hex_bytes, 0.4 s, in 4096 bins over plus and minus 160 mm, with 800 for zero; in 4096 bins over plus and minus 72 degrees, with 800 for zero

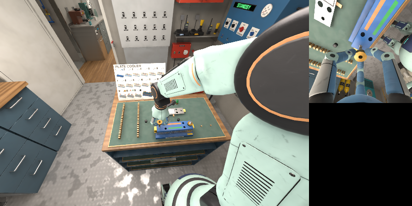R 30 530 317, 0 100 0, 9 0 -100, 25, tips 0 -21 146, 18 10 146, -18 10 146. Base. Head -5 49. Camera 680, 0 75 66, 100 0 0

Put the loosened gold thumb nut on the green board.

7726EF7518067FCABCEC8800800800800800800800800800800800800800800
